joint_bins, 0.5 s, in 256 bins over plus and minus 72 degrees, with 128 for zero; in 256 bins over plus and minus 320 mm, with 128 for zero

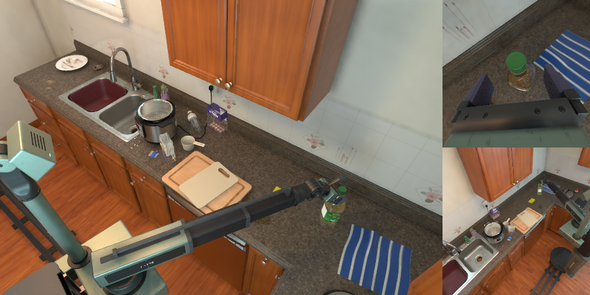R joints 18 208 190 0 -35 0, 952 -290 1184, 78 -25 -57, -31 -95 0, 94. Torso joints 819. Base. Camera 46 -548 2273, 46 53 -71, 76 -65 0

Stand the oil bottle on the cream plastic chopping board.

128 131 131 128 128 128 146 128 128 128 128
